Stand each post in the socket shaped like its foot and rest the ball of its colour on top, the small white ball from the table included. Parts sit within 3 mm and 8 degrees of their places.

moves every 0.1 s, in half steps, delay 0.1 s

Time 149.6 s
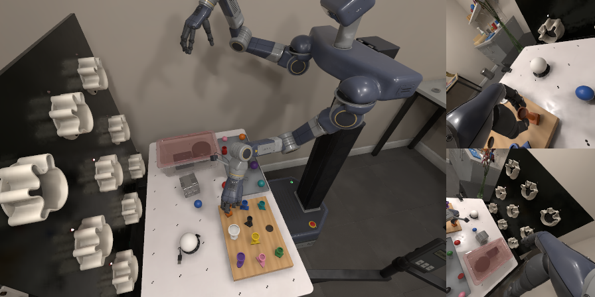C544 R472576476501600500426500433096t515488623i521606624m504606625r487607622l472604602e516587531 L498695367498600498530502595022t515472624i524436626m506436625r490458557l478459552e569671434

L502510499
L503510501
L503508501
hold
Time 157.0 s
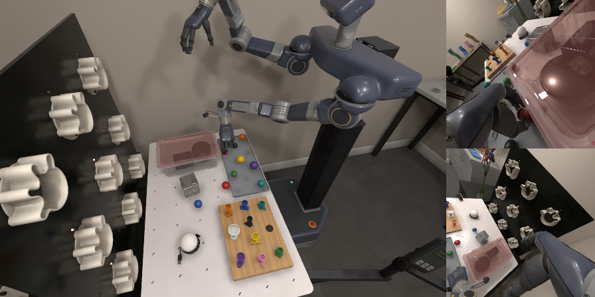C544 R472576476501600500426500433096t515488623i521606624m504606625r487607622l472604602e515587530 L492706463499600500490500599022t515473625i524437625m506435625r490460565l479461559e561645459

L511446476500502500500t501492498i500505499m500505499r500500497l501500497
L522438449500506500500t501491498r500500497
L534442429500508500500r500500497l500500498
L540454414500506500500t501492498i499504499r500500497l500500498
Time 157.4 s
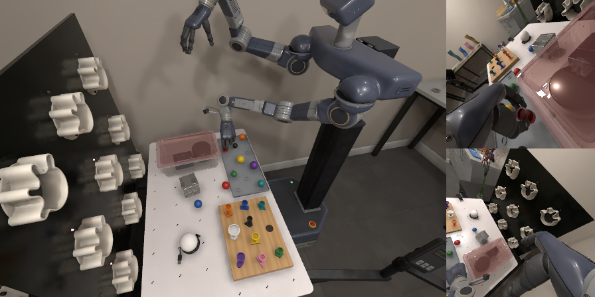C544 R472576476501600500426500433096t515488623i521606624m504606625r487607622l472604602e515587531 L494696457499600500492500600021t515473624i524437625m506436625r491460561l479461555e568649462

L540464406500506500500t500493499m500503499l500499498e543534497
L541470403498508501500t500494499i499503499r499499499e543518510
L543478401497508499500t500495499m500502499r499498500l500499500e539520503
L546484398497508499500t500496499i500502500e529530485
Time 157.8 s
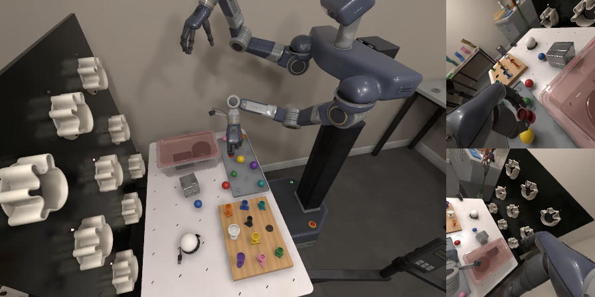C544 R472576476501600500426500433096t515488623i521606624m504606625r487607622l472604602e515587530 L503688438499600501498499600022t515473625i524437625m506436625r490460559l479460553e579657462

L546488398498508501500r500499502l500500502e525536473
L546492398498508501500t500497500r500500502
L546494398499508498500i499502499m500501499r500501502l500500502
L546496398500510500500m500501500r500501502l501500502
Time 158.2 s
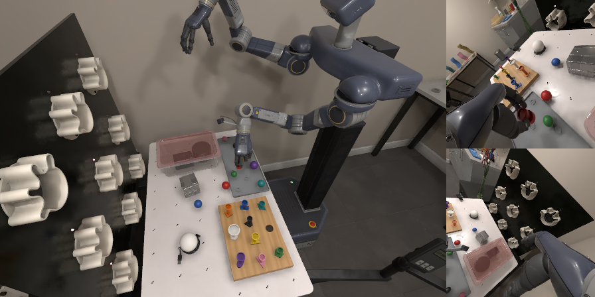C544 R472576476501600500426500433096t515488623i521606624m504606625r487607622l472604602e515587531 L512685416499600500504500600022t515474625i524437626m506436625r490459560l478460555e585664457

L546498398498510501500t501497499r500500502e512530465
L546500400498508501500i500501500r500500502l500500502
L547502402500508500500
L545504400500508500500r500500501
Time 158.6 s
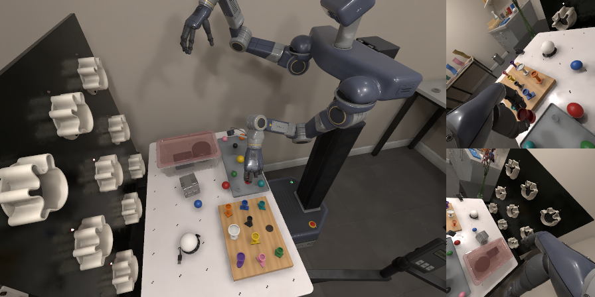C544 R472576476501600500426500433096t515488623i521606624m504606625r487607622l472604602e515587531 L521685394499600500511500599023t515474625i524437625m506436626r490459563l479460557e588671449

L544508398498508501500t500496499
L544510398498508501500m500502499
L544514398500506500500i499503499r500500499l501500499
L545520400500506500500t500495499
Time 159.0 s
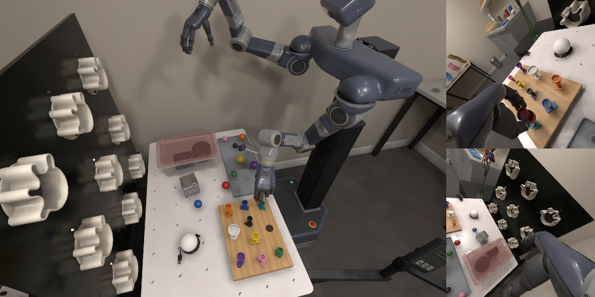C544 R472576476501600500426500433096t515488623i521606624m504606625r487607622l472604602e515587531 L530686372499600500518500598023t516473624i524436626m506435626r490459564l478460558e588676439

L542526412498506501500t500494499i499504499m500503499r500500498l501500498
L535536431498506501500t500492499r500499497l500500498
L523542453m500504499r500500497l500500498
L512538477t500494499m500503499r500499497l500500498
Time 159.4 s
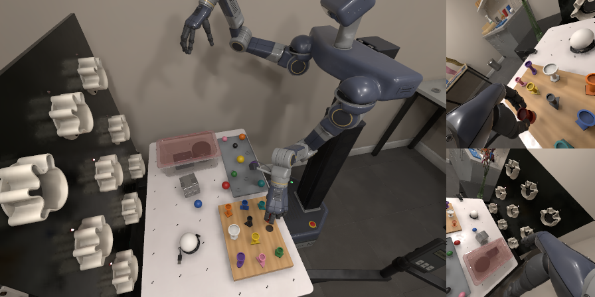C544 R472576476501600500426500433096t515488623i521606624m504606625r487607622l472604602e515587531 L539692353500600501522500597022t515473624i524437626m506436625r490459561l479460556e589680430

L503530497t500495499i500503499
L501518502t500496499m500502499r500499500
L503508501t500497499i500502499r500500502l500500501
Lt500497499m500501499l500500502
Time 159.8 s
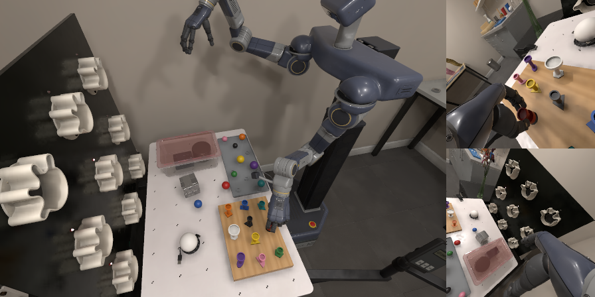C544 R472576476501600500426500433096t515488623i521606624m504606625r487607622l472604602e515587531 L540699350500600500523500597022t515473625i524437625m506436625r490458559l479460554e595682427

Lr500501502
Lt500495499r500501502l501500502
Lt501492498i499504499m500503499r499500500l501500500
Lt501490498m500504499r499499498l500499498
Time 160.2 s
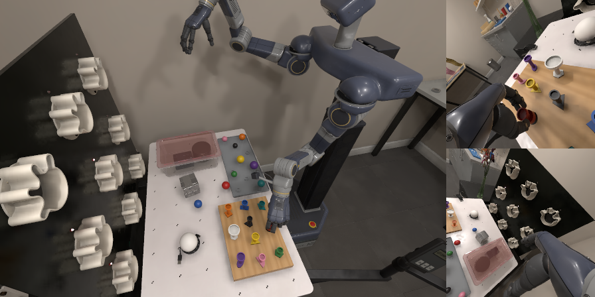C544 R472576476501600500426500433096t515488623i521606624m504606625r487607622l472604602e515587530 L540699350500600500523500597023t515474624i524437625m506436625r490459562l479460556e595682427

Li499505499m500505499
Lr500499497l500499498
Lt501492498l500499498
L503502503t500494499i499504499m500503499r500499497
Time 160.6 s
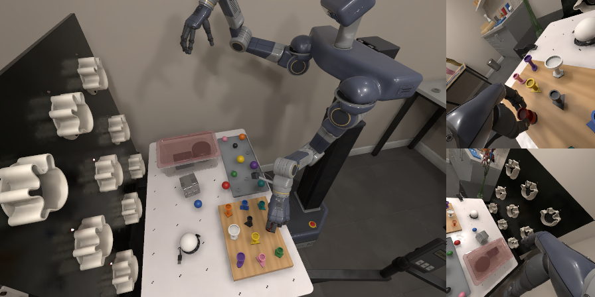C544 R472576476501600500426500433096t515488623i521606624m504606625r487607622l472604602e516587530 L540699350500600500523500597021t515473624i524437625m506436625r490458559l478459554e595682427

Lt500495499i500503499r500500499l501500499
L503500501t500496499i500502499m500502499r500501501l501501501
Lt500497499r500501503l501501502
Li499501500m500501499r500501503l500501503
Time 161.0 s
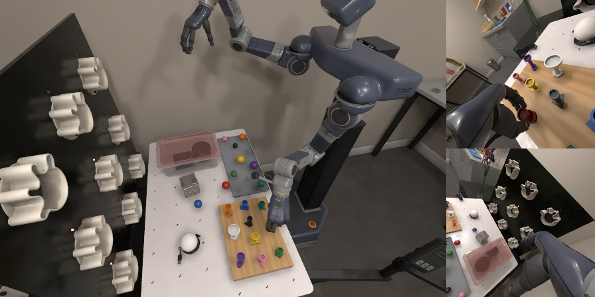C544 R472576476501600500426500433096t515488623i521606624m504606625r487607622l472604602e516587530 L540700350500600500523500597022t515473624i524437625m507436625r490458558l479459553e596682427

Lt500494499i499502500m500502499
L503502501498504501500t501491498i499504499m500504499l501500500
L502504499496508501500t501490498i499505499r500499498l500499498
L502506499496506501500t501492499
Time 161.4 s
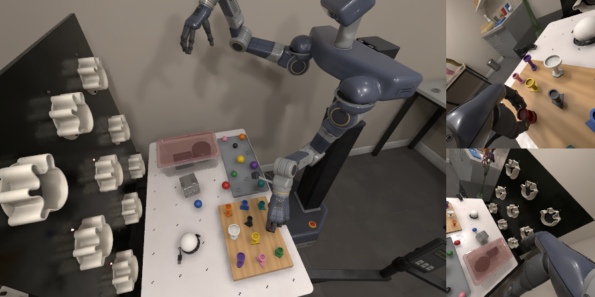C544 R472576476501600500426500433096t515488623i521606624m504606625r487607622l472604602e515587530 L540700351499600500524501597022t515473624i524437626m507436625r490459561l478460555e597682427

L502508499t500493499r500499497l500500498
L502510499t500495499i500503499m499503499
L503512501t500496499i500502499m500502499r500500501l501500500
L503512501t500497499l501500502
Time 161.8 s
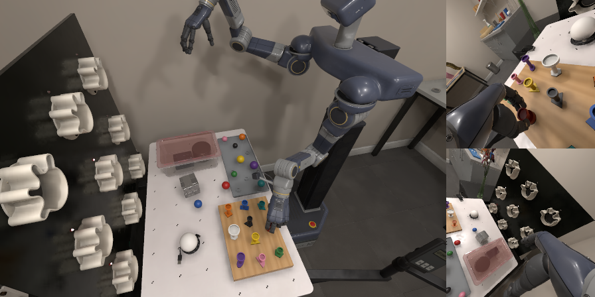C544 R472576476501600500426500433096t515488623i521606624m504606625r487607622l472604602e516587530 L540702350499600498526502596022t515473625i524437626m506436625r490458558l478459553e600682426

L503510501m500501499r500501503l501501502e508500498
L503510501i500501500r500501503l500501502
Lt500495499i500502500l500501502
Lt500492498i499503499m500503499l500500501
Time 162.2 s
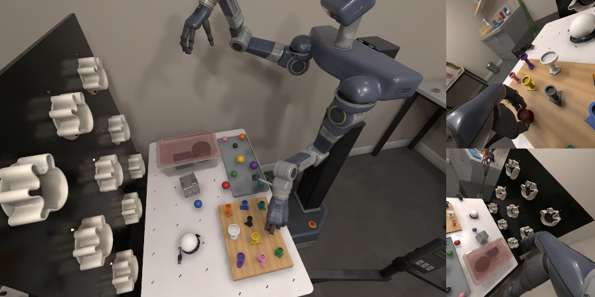C544 R472576476501600500426500433096t515488623i521606624m504606625r487607622l472604602e515587531 L540704350499600498526502596023t515474624i524437625m506436625r490459561l479460555e601682427

L502500499t501492498i499504499m500504499r500499498l500499499
Ll500499498
Lt501491499i499505499r500500497l500499498
Lr500499497l500499498e481494520
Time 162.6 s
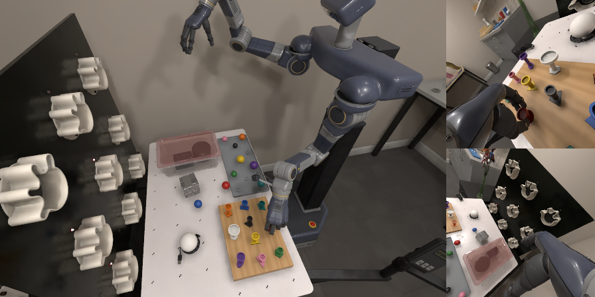C544 R472576476501600500426500433096t515488623i521606624m504606625r487607622l472604602e515587531 L540704350499600498526502596021t515473624i524437626m506436625r490458560l478459555e601682427

Lt500492499l500499498e456482547
L503500501t500494498i500503499m500503499e443474560
Lt500495498i500502499m500502499r500500501l501501500e438468557
Lt501496499r500501502l501501502e435462554
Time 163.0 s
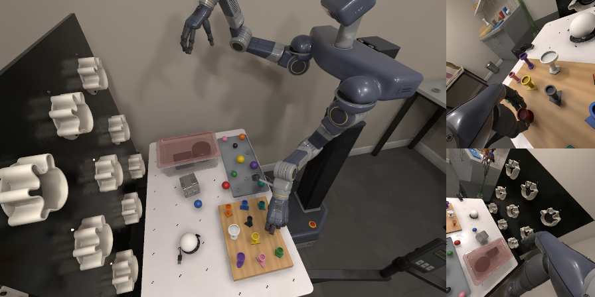C544 R472576476501600500426500433096t515488623i521606624m504606625r487607622l472604602e515587531 L540704350499600498526502596021t515473625i524438626m506436625r490457557l478458552e593679435

Lt501497500m500501500r500501503e436456549
Lt501494499i499503499m500503499l500501502e434452544
Lt501492498r499500500l501500500e434448537
Lt500494499l500500499e434444531
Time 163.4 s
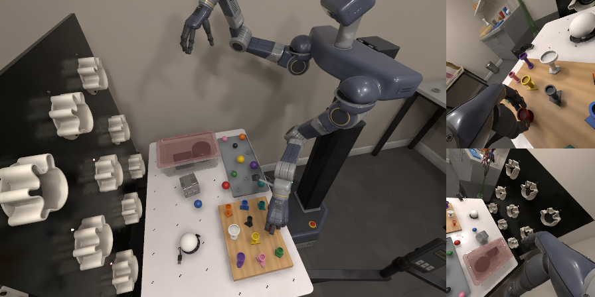C544 R472576476501600500426500433096t515488623i521606624m504606625r487607622l472604602e515587531 L540704350499600498526502596022t515473625i524437625m506436625r490459560l479460554e579670446

Lr500500499e437442526
Le437438520
Le437436513
Lt500495499e439434506
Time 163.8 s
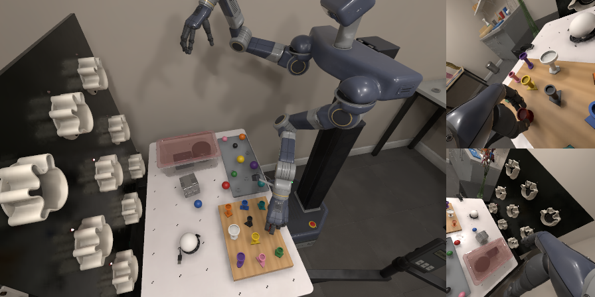C544 R472576476501600500426500433096t515488623i521606624m504606625r487607622l472604602e515587531 L540704350499600498526502596022t515473625i524437625m506436625r490459559l478460554e565657452

Li500502500m500502500l501500501e444434501
Lt500498500i500501500m500501500e461452497
L502502499t501500500i500501500m500501500l499500500
Lt500502500i500499500m500499500l499500499
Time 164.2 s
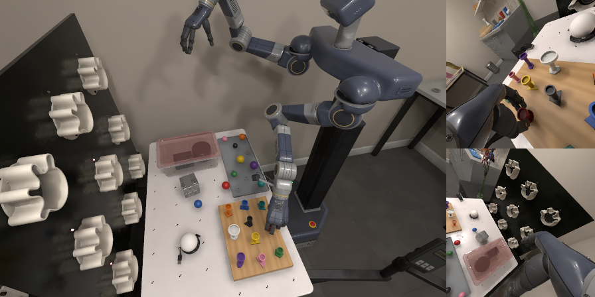C544 R472576476501600500426500433096t515488623i521606624m504606625r487607622l472604602e516587530 L540704350499600498526502596022t515473625i524437626m506436625r490459559l479460554e554644453

L502500499t500503500i500497500m500497500
L502494499t500504500i500496500m500496500
L502486499t500507500i500491500m500492500r500500502l501500501
L503472510500504500500t500509500i500488500m500489500r500500503l501501504
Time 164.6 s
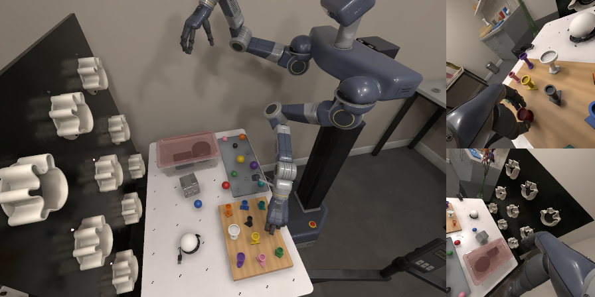C544 R472576476501600500426500433096t515488623i521606624m504606625r487607622l472604602e516587531 L540704350499600498526502596028t515477625i524434626m506433625r490459559l478460553e554644453

L503458529500508500500i500490500m500491500r500500503
L500456554500512500500l501501504
L497464578502516499500t500501500r500500502l500500502
L497478593502520499500r500500502l500500502
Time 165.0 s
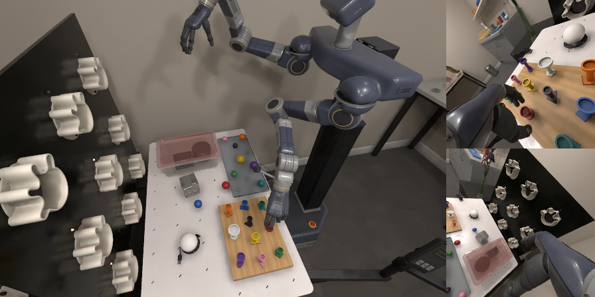C544 R472576476501600500426501433096t515488623i521606624m504606625r487607622l472604602e516587530 L540696357499600498531503595048t515485625i524422626m506422625r490459563l479461557e557640459

L499488597502522499500r500500502
L499496597502522499500
L497500599502522499500r500501501
L497506599502520499500
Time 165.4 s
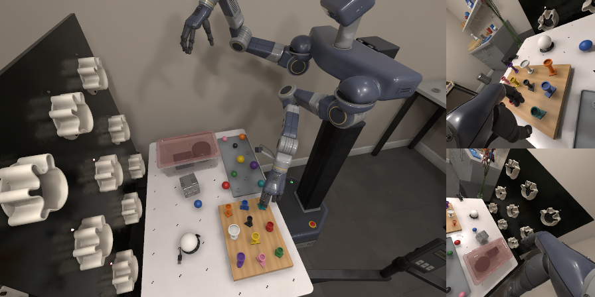C544 R472576476501600500426500433096t515488623i521606624m504606625r487607622l472604602e516587530 L539693378499600499546502589049t515485625i524422626m506422625r490459565l478461559e574632474

L499510597502520499500r500501501
L498516589502518499500e562442525
L498520576502516499500e538444513
L498524555502512499500e526468509
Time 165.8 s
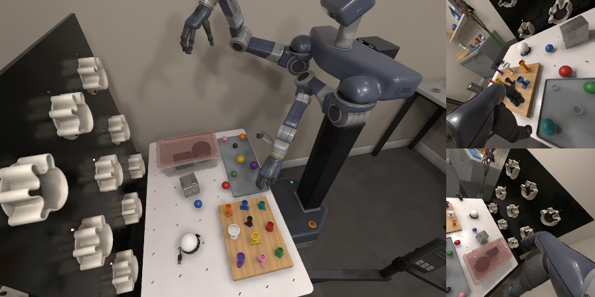C544 R472576476501600500426500433096t515488623i521606624m504606625r487607622l472604602e515587530 L538695399499600499559501581049t515485625i524422626m506422625r490460566l478461559e592620483

L501526529
L501522510502502499500
L501514502
hold
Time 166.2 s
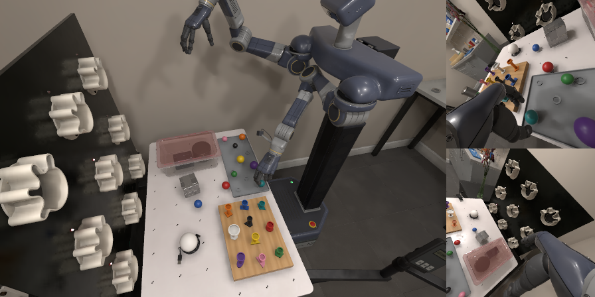C544 R472576476501600500426500433096t515488623i521606624m504606625r487607622l472604602e515587530 L538700407500600500563500578049t515485625i524422626m506422625r490460566l478461559e596617484

hold
L503500497
hold
hold
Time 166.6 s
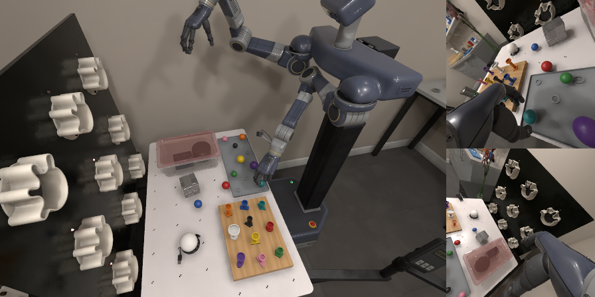C544 R472576476501600500426500433096t515488623i521606624m504606625r487607622l472604602e515587530 L538701407500600501563500577049t515485625i524422626m506422625r490460566l478461559e596618483

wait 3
L503498497
hold
L501500497
hold
L502502499
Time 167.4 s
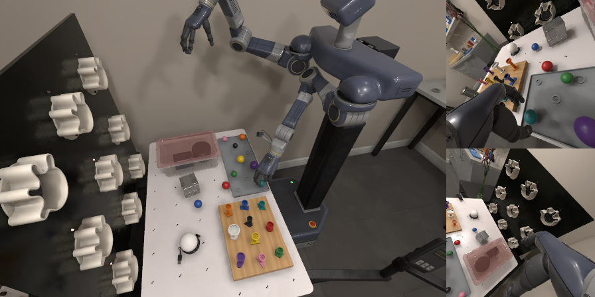C544 R472576476501600500426500433096t515488623i521606624m504606625r487607622l472604602e515587530 L538701407500600501563500577049t515485625i524422626m506422625r490460566l478461559e596618483

L501518497
L501536497
L503540497
L502534499
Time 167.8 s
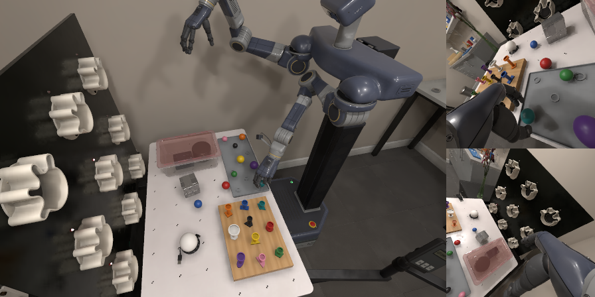C544 R472576476501600500426500433096t515488623i521606624m504606625r487607622l472604602e515587530 L537706406500600501563500577049t515485625i524422626m506422625r490460566l478461559e596622483

L502524499
L502514499
hold
hold
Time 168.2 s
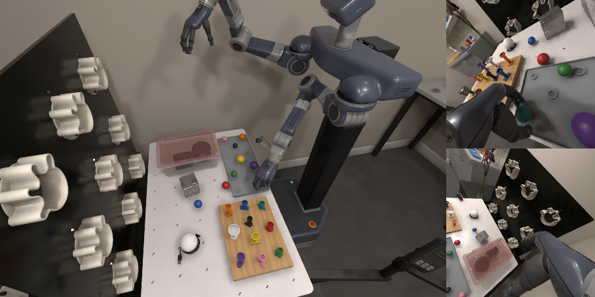C544 R472576476501600500426500433096t515488623i521606624m504606625r487607622l472604602e515587530 L537711407500600501563499577049t515485625i524422626m506422625r490460566l478461559e597626482

hold
Lt500494500i500506500m500505500
hold
L504500499t500494500i500506500m500505500
Lt500494500i500505500m500505500
Lt500497499i500502499m500502499
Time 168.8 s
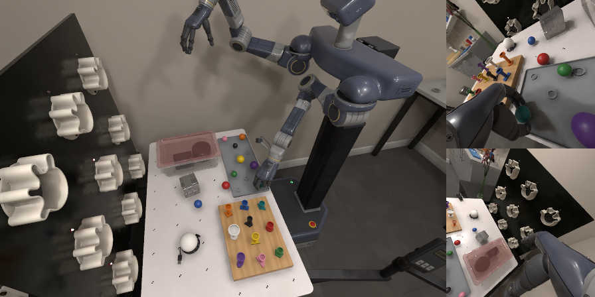C544 R472576476501600500426500433096t515488623i521606624m504606625r487607622l472604602e515587530 L538711407500600501563499577038t515480625i524428626m506427625r490460566l478461559e597626482

Lt500492498i499505499m500504499r500500498l501500498
Lt501491498i499505499m500504499r500500497
Lr500500497l501500497
L501486497m500504499r500500497
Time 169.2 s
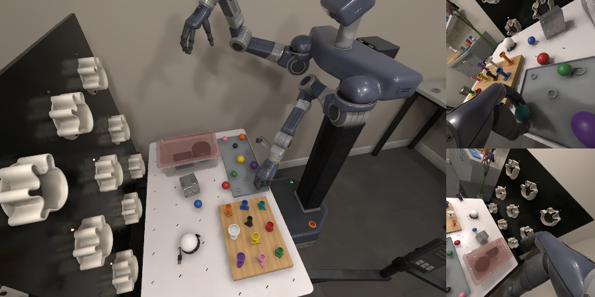C544 R472576476501600500426500433096t515488623i521606624m504606625r487607622l472604602e515587530 L538711407500600501563500577031t515476624i524431625m506430625r490460564l479461558e597626482

L501464497r500500497l501500498
L500440487r500500497l500500498
L499422469
L498420446r500500497l500500498
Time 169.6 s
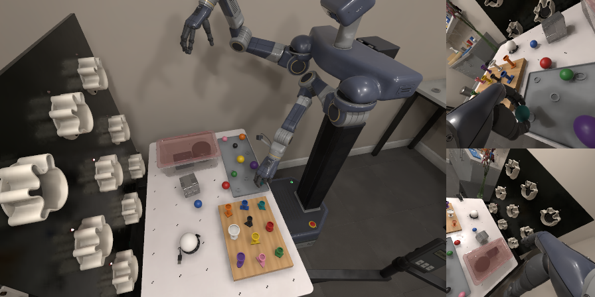C544 R472576476501600500426500433096t515488623i521606624m504606625r487607622l472604602e515587530 L537704405500600501563500577031t515476624i524431625m506430625r490460561l479461555e596622483

L496434426
L494456412r500499498l500499498
L493478402
L492500408
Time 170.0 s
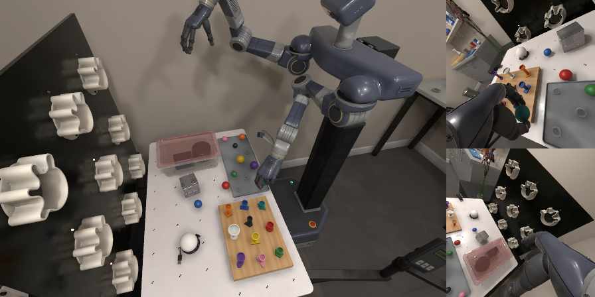C544 R472576476500600500426500433096t515488623i521606624m504606625r487607622l472604602e515587530 L536690391500600501563499577031t515476624i524431625m506430625r491460558l479460553e585628479

L496524428t500492498r499499499l500499499
L500534454
L504534480e493526483
L503524497t500493499r500499499l500499499e503510497
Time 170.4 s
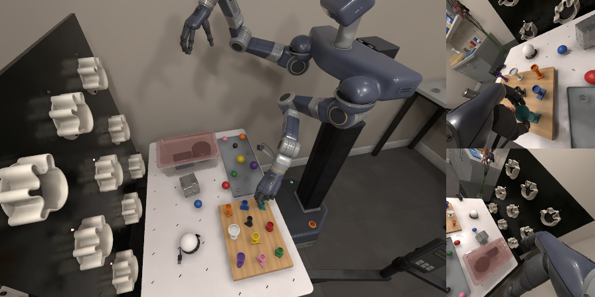C544 R472576476501600500426500433096t515488623i521606624m504606625r487607622l472604602e515587531 L534693375500600501563499577030t515476624i524431625m506430625r490459557l478459552e571642468

L503512501e504504501
L502506499e501500502
hold
hold
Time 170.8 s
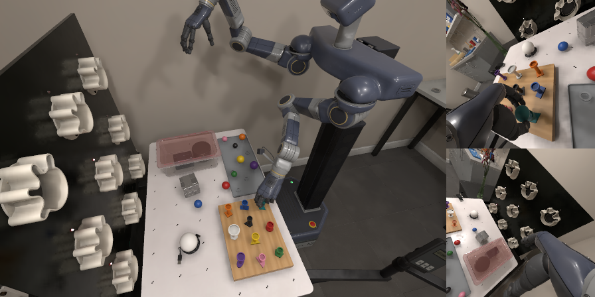C544 R472576476501600500426500433096t515488623i521606624m504606625r487607622l472604602e515587531 L535697375500600501563500577031t515476624i523431625m506430625r490458556l478458551e572643468

hold
hold
L503502501
L503506501
L503510501
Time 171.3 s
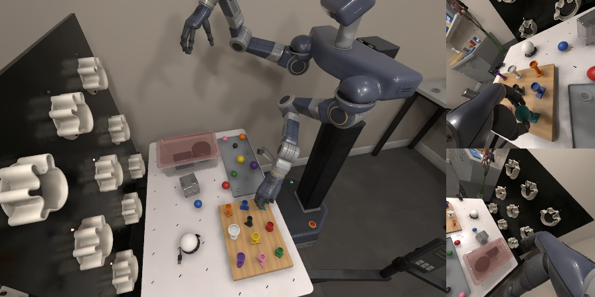C544 R472576476501600500426500433096t515488623i521606624m504606625r487607622l472604602e515587531 L535697375500600501563500577031t515476624i523431625m506430625r490458556l478458551e572643468

L503510501
L502508499
L502504499
L502502499
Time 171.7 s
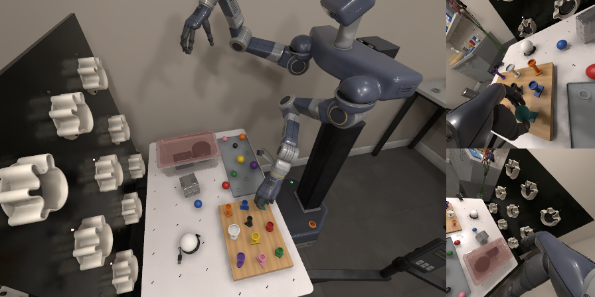C544 R472576476501600500426500433096t515488623i521606624m504606625r487607622l472604602e515587531 L535699375500600501563500577031t515476624i523431625m506430625r490458556l478458551e573644468

hold
hold
Lt501494499i500503500m500503499r500499500
L502502499t500498500i500501500m500501500
Lt500501500i500499500m500499500r500501500
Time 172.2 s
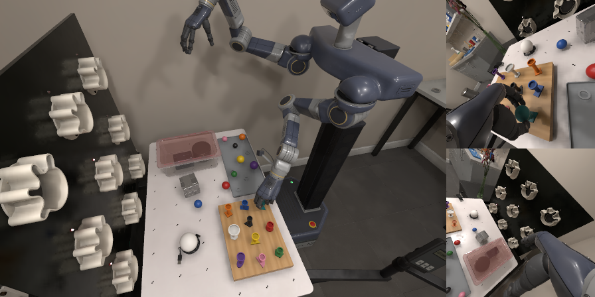C544 R472576476501600500426500433096t515488623i521606624m504606625r487607622l472604602e515587531 L535700375500600501563500577031t515476624i524431625m506430625r490458556l478458551e573644468

L502498499t500502500i500498500m500498500r500501500
L502488499t500503500i500496500m500496500
L501478502t500504500i500495500m500496500
L482468516500492500500t500508500i500491500m500492500r500500503l500502504
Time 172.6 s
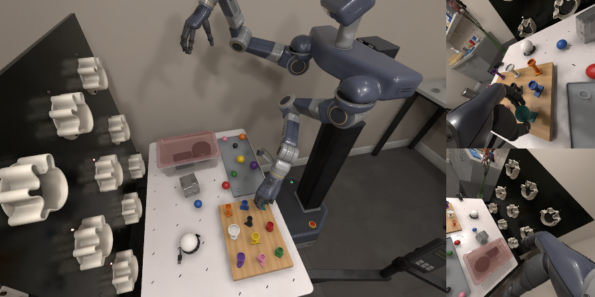C544 R472576476501600500426500433096t515488623i521606624m504606625r487607622l472604602e515587531 L534699375500600501563499577035t515478624i524429626m506428625r490458556l478458551e573644468

L459462531500482500500r500501503l500501503
L442468543500474500500r500501507l501502506
L434478550500470500500l501500503
L426488552498470501500m500499500l500500503
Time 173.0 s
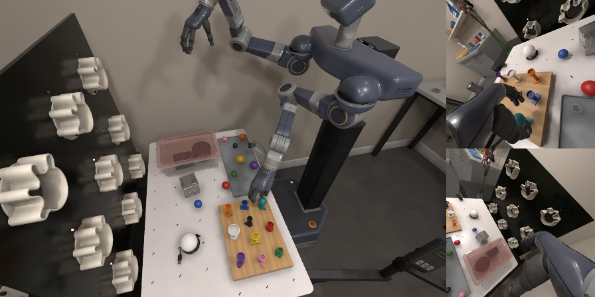C544 R472576476501600500426500433096t515488623i521606624m504606625r487607622l472604602e515587531 L527692382500600501554499584051t514486624i524420626m506420625r490459560l478460555e570627473

L424494553498470501500r500500502l500500502
L426500552500468500500r500500502
L425510555500464500500r500500502
L425520555498464501500l500500501
